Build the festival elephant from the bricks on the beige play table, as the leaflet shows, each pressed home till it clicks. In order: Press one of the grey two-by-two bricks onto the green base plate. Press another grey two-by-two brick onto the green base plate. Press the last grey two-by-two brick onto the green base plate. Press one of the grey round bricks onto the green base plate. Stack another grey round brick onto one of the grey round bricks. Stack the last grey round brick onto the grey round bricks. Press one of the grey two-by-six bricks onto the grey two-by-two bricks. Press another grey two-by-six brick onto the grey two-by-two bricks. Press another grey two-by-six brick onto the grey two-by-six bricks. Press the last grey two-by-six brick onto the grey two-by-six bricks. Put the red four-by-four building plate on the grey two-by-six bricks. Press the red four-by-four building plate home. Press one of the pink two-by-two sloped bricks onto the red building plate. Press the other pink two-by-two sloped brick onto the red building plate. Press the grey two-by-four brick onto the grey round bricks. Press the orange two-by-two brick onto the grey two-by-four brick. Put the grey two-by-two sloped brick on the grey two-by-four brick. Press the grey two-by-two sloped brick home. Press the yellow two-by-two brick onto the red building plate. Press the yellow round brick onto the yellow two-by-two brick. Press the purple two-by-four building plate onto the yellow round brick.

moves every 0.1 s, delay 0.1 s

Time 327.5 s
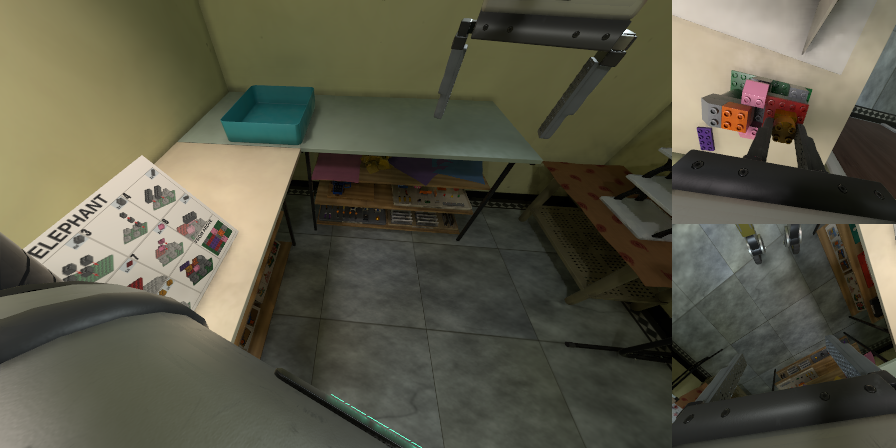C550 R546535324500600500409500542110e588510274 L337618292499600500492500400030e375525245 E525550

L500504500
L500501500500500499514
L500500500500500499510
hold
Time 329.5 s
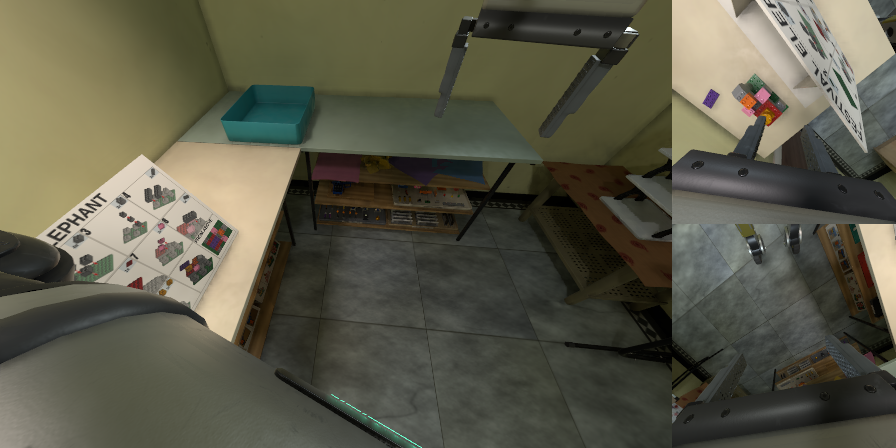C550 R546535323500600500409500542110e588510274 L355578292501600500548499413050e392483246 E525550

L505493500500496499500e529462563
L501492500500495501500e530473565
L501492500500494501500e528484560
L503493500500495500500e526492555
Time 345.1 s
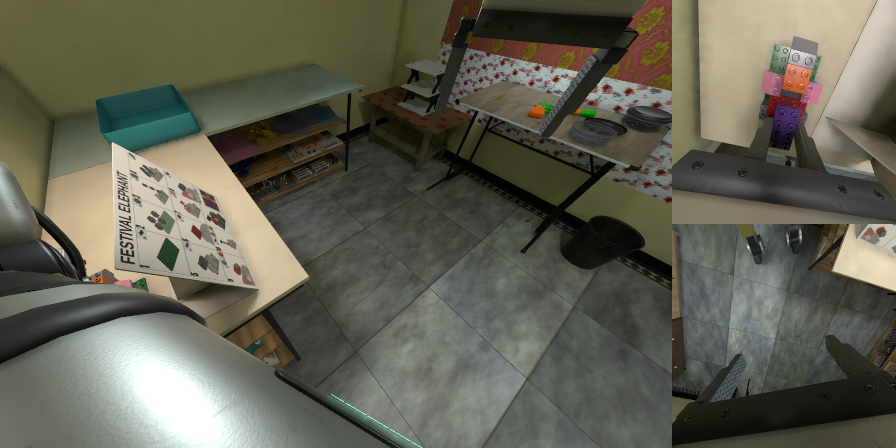C550 R546534324500600500409500542110e588510274 L375613294499600500579501562031e406495311 E525550

hold
L500503500
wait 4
L500501500500500500500
L500499500
hold
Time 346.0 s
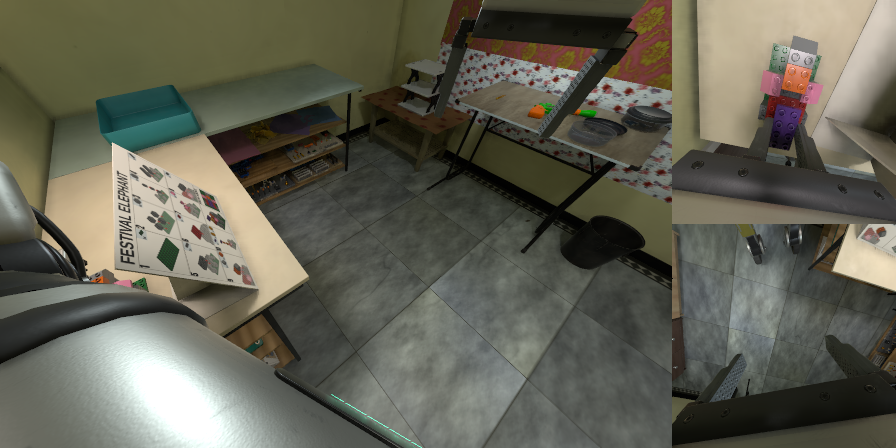C550 R546535324500600500409500542110e588510274 L375613294500600500579500562031e406495311 E525550

hold
L500500500
L500501500
hold
L500501501
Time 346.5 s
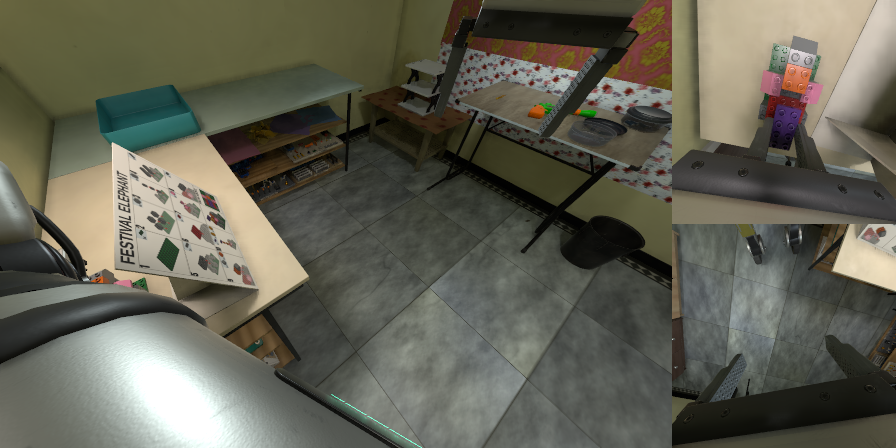C550 R546534324500600500409500542110e588510274 L375613294500600500579500562031e406495311 E525550

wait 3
L500500501
L501499501
L501499501500500499500
hold
L500501500
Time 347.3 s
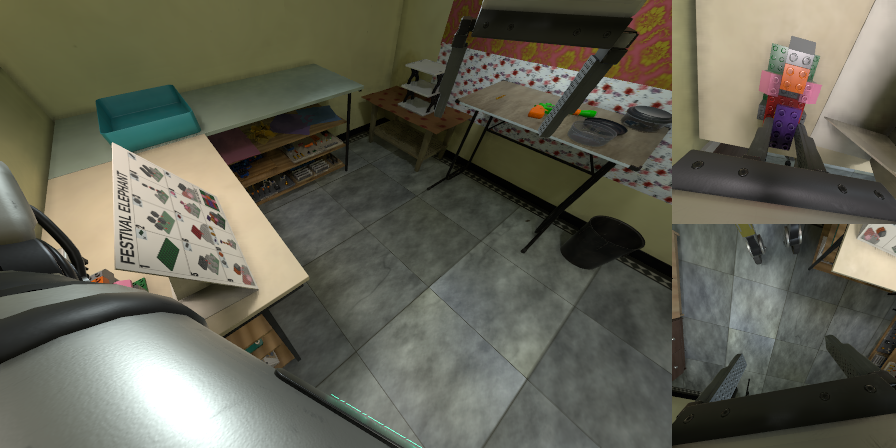C550 R546535324500600500409500542110e588510274 L375612294500600500579500562031e407495311 E525550

hold
L500501500
L500501500
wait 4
L499500500500500501500
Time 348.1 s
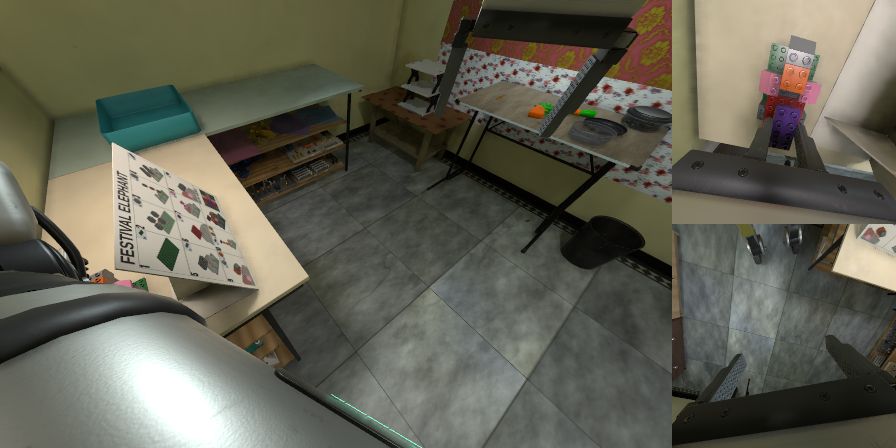C550 R546535324500600500409500542110e588510274 L375613294500600500579500562031e406495311 E525550

L498501500
hold
L499502499
hold
hold
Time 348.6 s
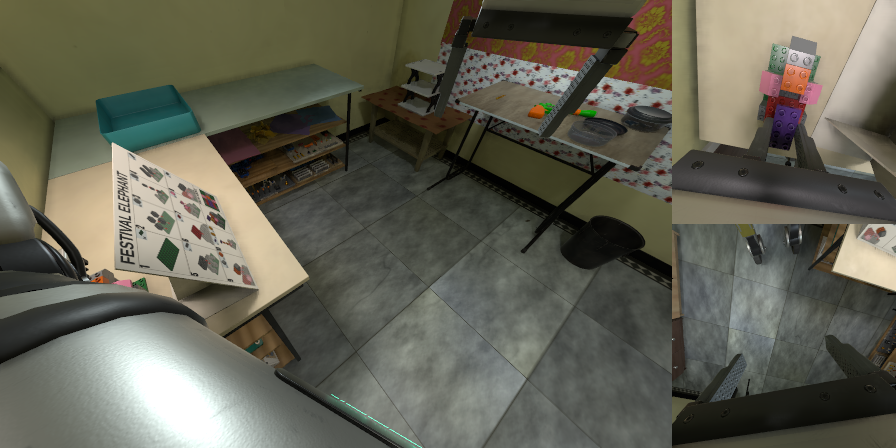C550 R546535324500600500409500542110e588510274 L375613294499600500579500562031e406495311 E525550

L500502500
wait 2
L500506500
L501509501
L501508501500500499500
hold
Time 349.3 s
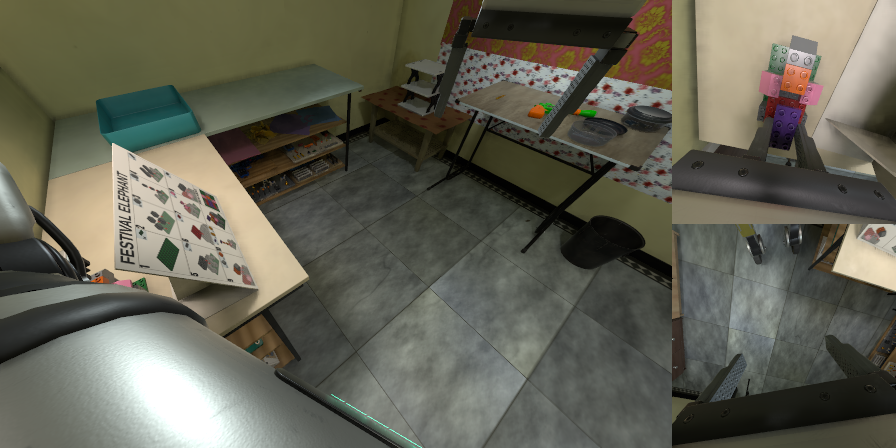C550 R546535324500600500409500542110e588510274 L375614295499600500579501561031e405495311 E525550

hold
L500504500
L500502500500500499515
L500501500500500499509
hold
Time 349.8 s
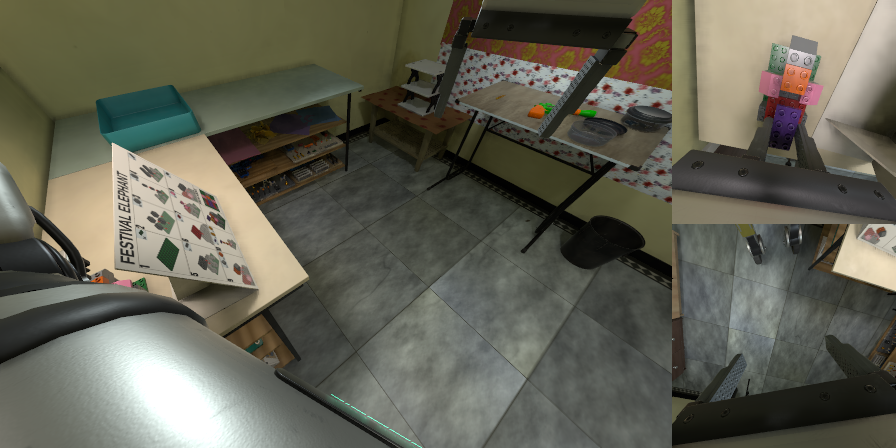C550 R546535324500600500409500542110e588510274 L375614294500600500579500561046e405495311 E525550

hold
hold
Le495495492
Le489491483
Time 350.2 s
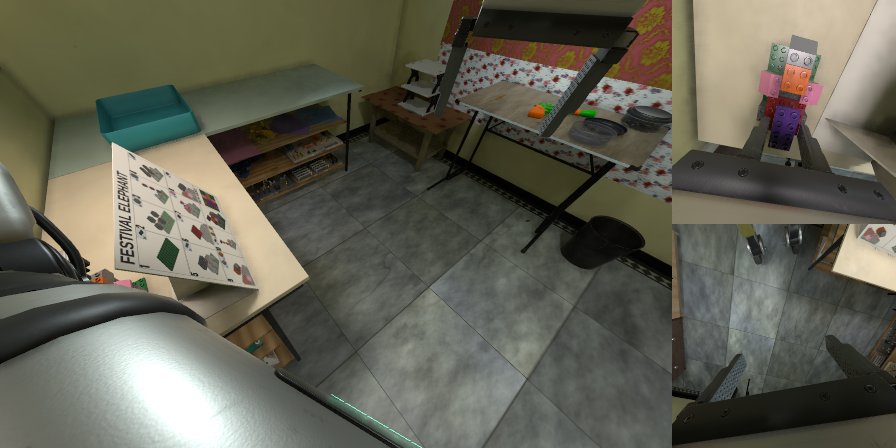C550 R546534324500600500409500542110e588510274 L375614294500600500579500561040e404495309 E525550

Le486490479
Le487491480
Le489493481
Le490495483
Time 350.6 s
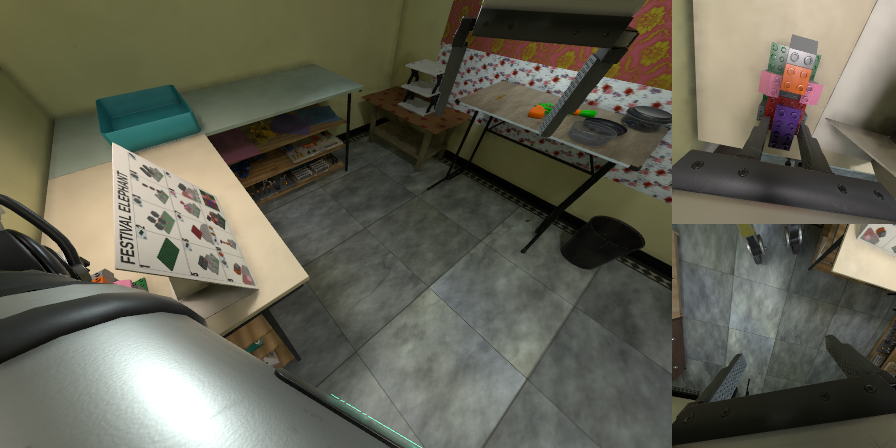C550 R546534324500600500409500542110e588510274 L375614294500600500579500561040e399491301 E525550

Le491496485
Le492497486
Le493498487
Le494498489
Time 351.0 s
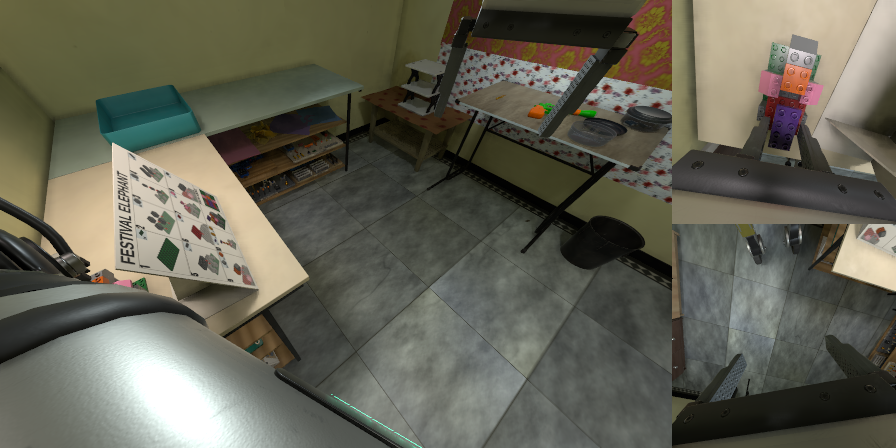C550 R546535324500600500409500542110e588510274 L375614294500600500579500561040e396490295 E525550

Le495498490
Le495499490
hold
Le496499491
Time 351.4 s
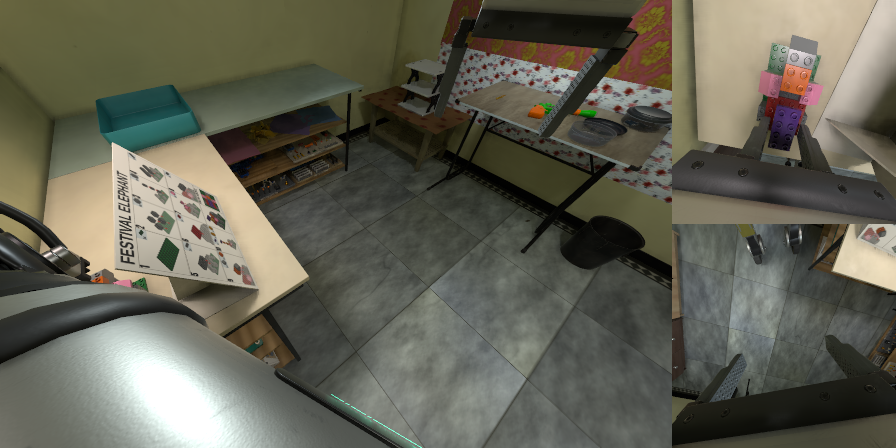C550 R546534324500600500409500542110e588510274 L375614294500600500579500561040e394489291 E525550

hold
Le495500490
hold
Le496500491
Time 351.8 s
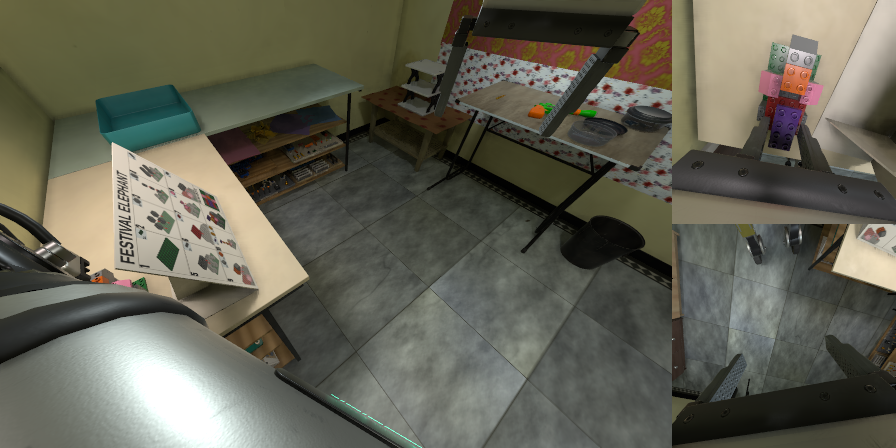C550 R546534324500600500409500542110e588510274 L375614294500600500579500561040e392489287 E525550

Le496500491
Le496500491
Le496500492
Le496500491
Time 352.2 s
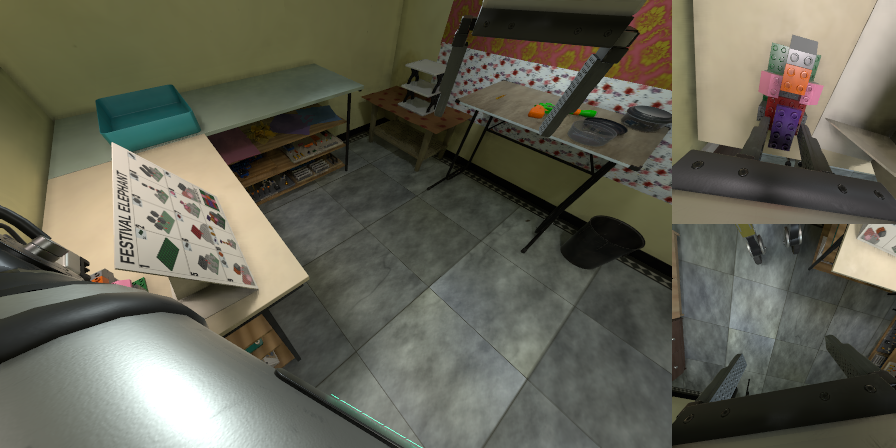C550 R546534324500600500409500542110e588510274 L375614294500600500579500561040e390489284 E525550

Le496501491
Le496501491
Le496501490
Le496501489
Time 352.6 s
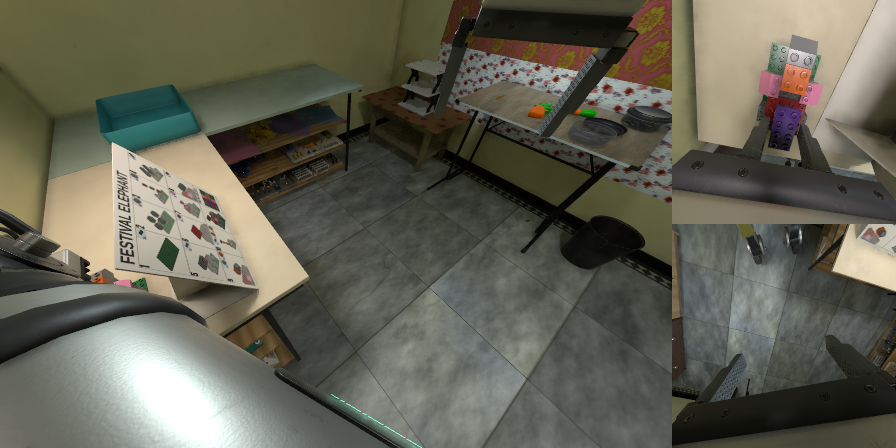C550 R546534324500600500409500542110e588510274 L375614294500600500579500561040e389489280 E525550

Le495502488
L500497500e496500487
L501487500e502491485
L504475501e510481484
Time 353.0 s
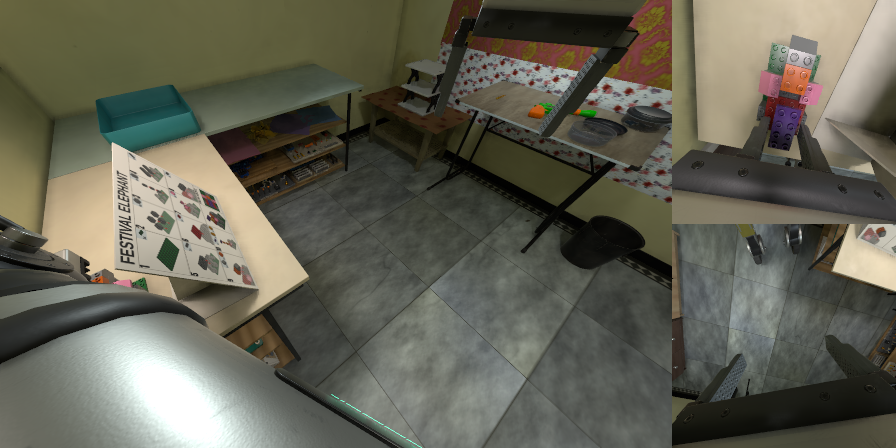C550 R546534324500600500409500542110e588510274 L375613294500600500579500562040e388488274 E525550

L511463505e518472485
L518460509e523470486
L516467508e520476488
L512477505e515484490
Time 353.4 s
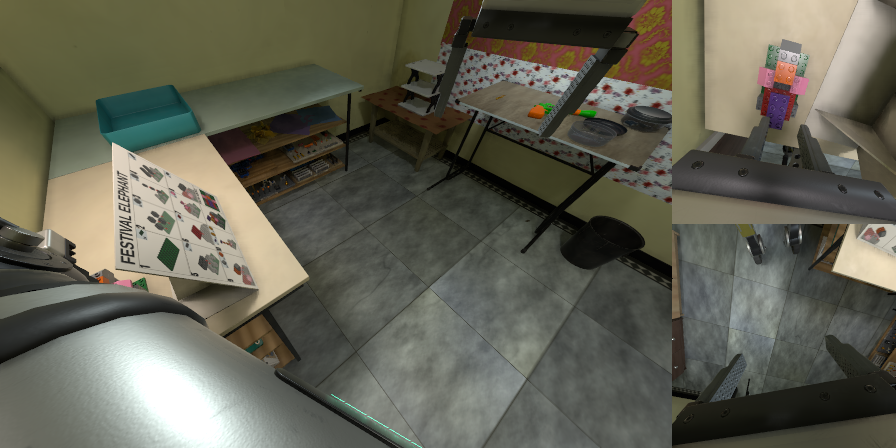C550 R546534324500600500409500542110e588510274 L380598297500600500579500561040e396477268 E525550

L510481504e512487491
L512482504500501499500e503495476
L512483504500501499500e486513450
L509486502e474533435
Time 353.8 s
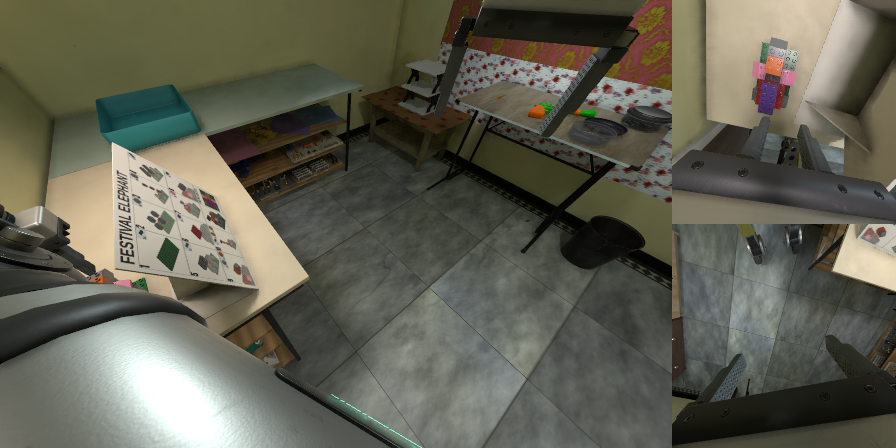C550 R546534324500600500409500542110e588510274 L385589298500600500579500561040e397476257 E525550

L504489502e472546440
L503491503500499501500e479544457
L504491503e486536472
L505490502e491526482
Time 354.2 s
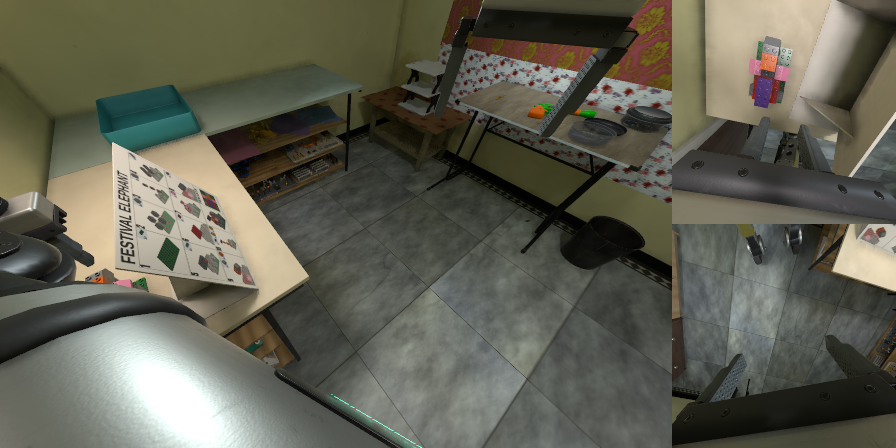C550 R546534324500600500409500542110e588510274 L387584300500600500579500561040e388493237 E525550

L505489502e494519488
L506490502e496513493
L506491503e497509496
L510486505e498505499
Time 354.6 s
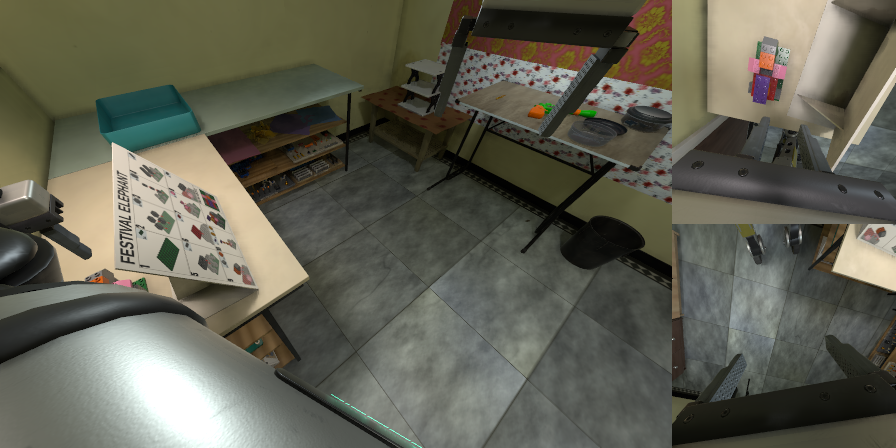C550 R546534324500600500409500542110e588510274 L390580300500600500579500561040e386499233 E525550

L519475509
L529468515
L538470519
L544478521
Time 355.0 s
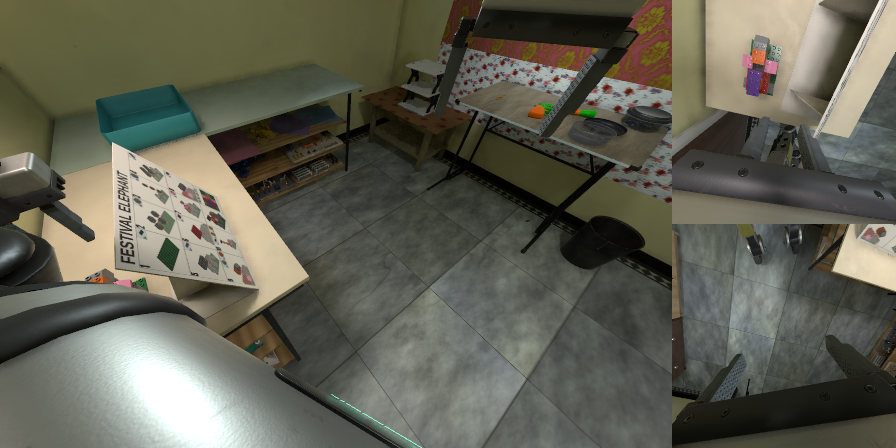C550 R546534324500600500409500542110e588510274 L399569305500600500579500561040e385497238 E525550

L548487522
L549494522
L549498521
L550498521
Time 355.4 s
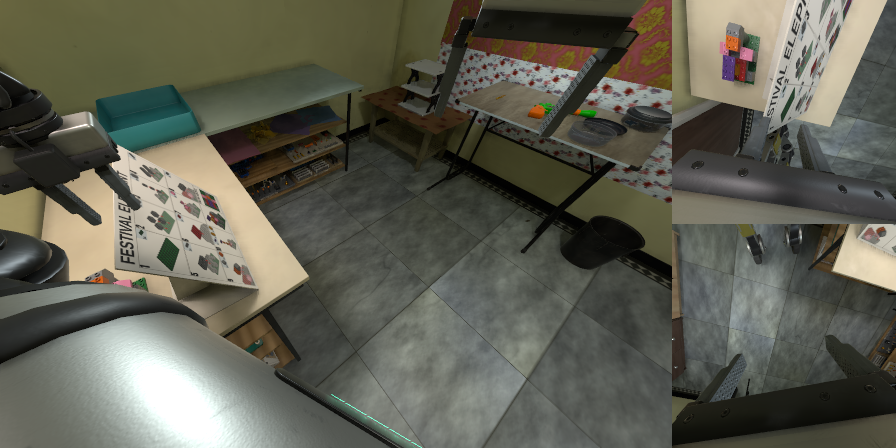C550 R546534324500600500409500542110e588510274 L419564314499600500579501561040e382495256 E525550

L550495521e497514561
L547493520
L539493517
L531494515
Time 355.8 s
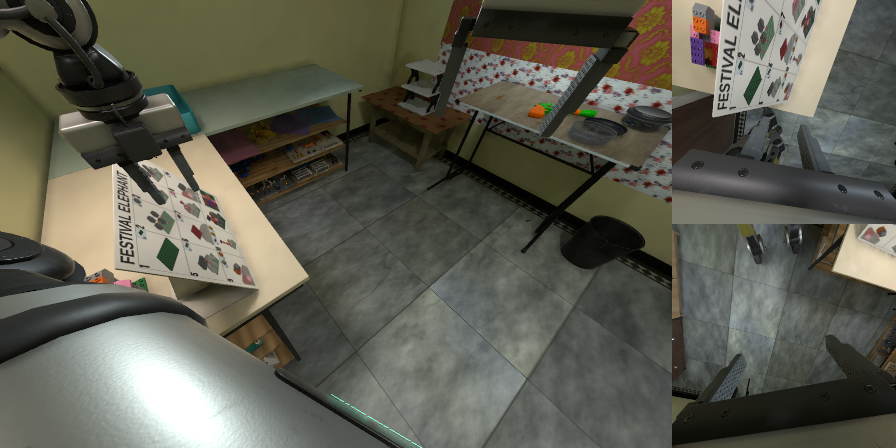C550 R546534324500600500409500542110e588510274 L439562323499600500579501561040e382502281 E525550

L526494513
L523495510
L517496507
L509498503
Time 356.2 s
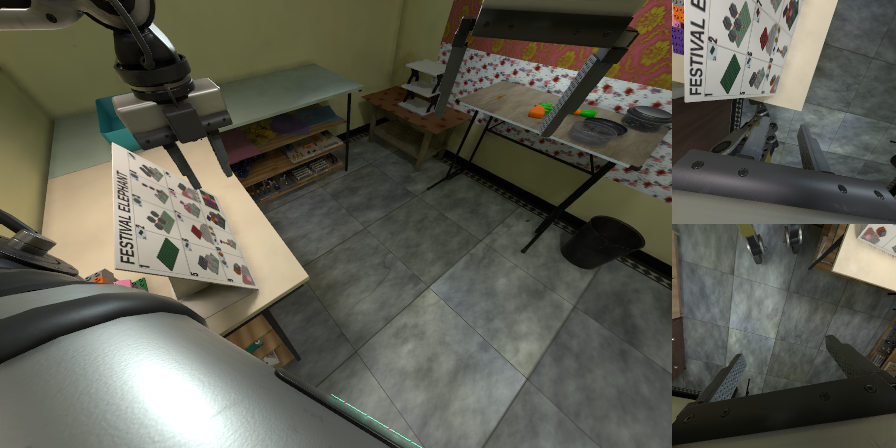C550 R546534324500600500409500542110e588510274 L449559327499600500579501561040e388500292 E525550

hold
hold
hold
L500500500500500500540
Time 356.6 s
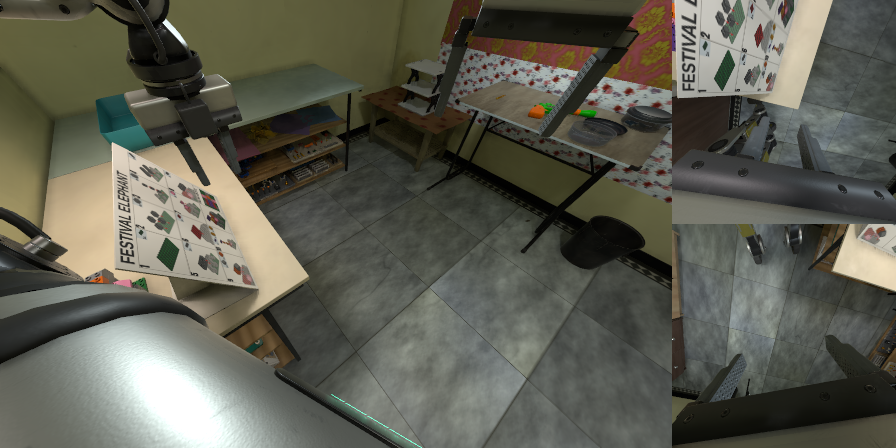C550 R546534324500600500409500542110e588510274 L450559328500600500579500561040e388499292 E525550

L500500500500500500540
L500500500500500500540
L500500500500500500540
hold
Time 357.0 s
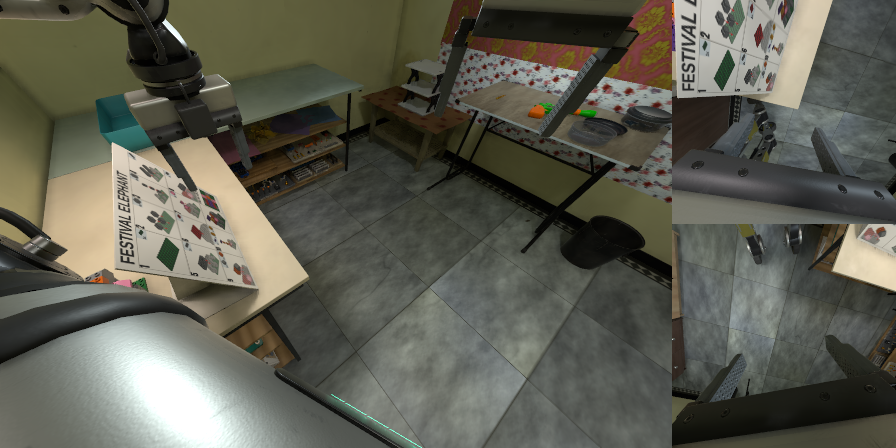C550 R546534324500600500409500542110e588510274 L450559328500600500579500561080e388499292 E525550

hold
hold
hold
hold
hold
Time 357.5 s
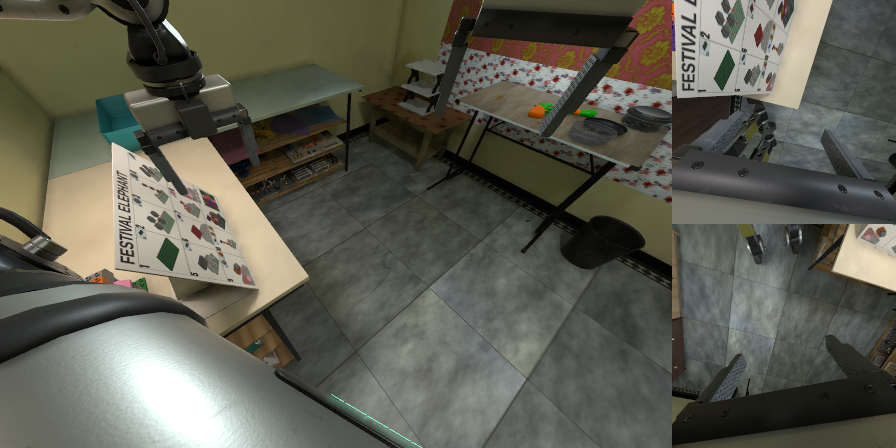C550 R546534324500600500409500542110e588510274 L450559328500600500579500561110e388499292 E525550

hold
hold
hold
hold
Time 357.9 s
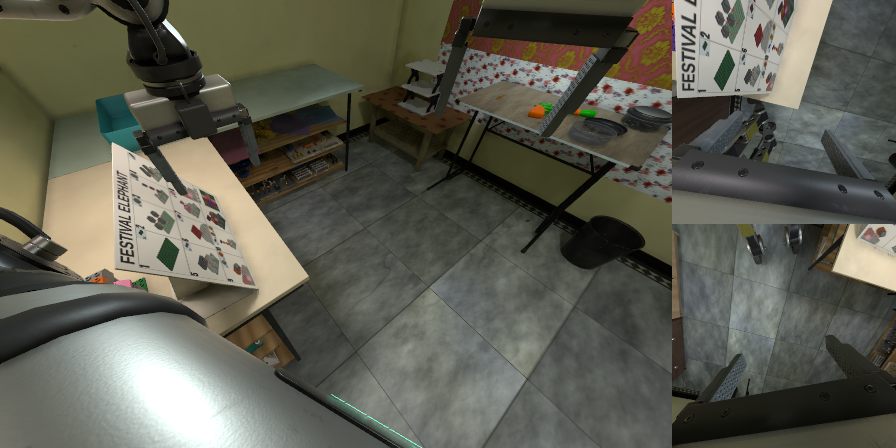C550 R546534324500600500409500542110e588510274 L450559328500600500579500561110e388499292 E525550

hold
hold
hold
hold
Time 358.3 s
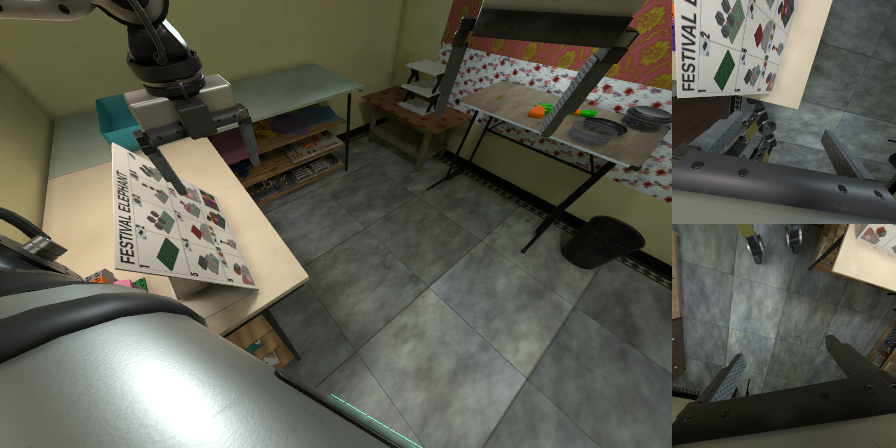C550 R546534324500600500409500542110e588510274 L450559328500600500579500561110e388499292 E525550

done
